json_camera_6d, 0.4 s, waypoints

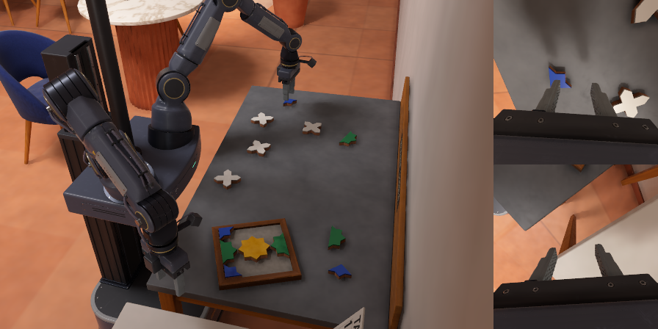R -176 270 1155, 3 79 62, 72 41 -56, 60. L 163 -274 1948, 3 80 61, -43 56 -71, 48. Base. Camera 1044, -3 -79 -61
{"right": {"position": [-0.176, 0.270, 1.155], "rotation": [0.693, -0.459, 0.555, 0.720, 0.410, -0.560], "gripper": 0.060}, "left": {"position": [0.163, -0.274, 1.948], "rotation": [0.904, 0.239, -0.355, -0.427, 0.557, -0.712], "gripper": 0.048}, "base": [0.000, 0.000, 0.000]}

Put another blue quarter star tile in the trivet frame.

{"right": {"position": [-0.176, 0.270, 1.156], "rotation": [0.692, -0.460, 0.557, 0.721, 0.410, -0.559], "gripper": 0.060}, "left": {"position": [0.174, -0.291, 1.978], "rotation": [0.928, 0.207, -0.309, -0.371, 0.576, -0.728], "gripper": 0.048}, "base": [0.000, 0.000, 0.000]}
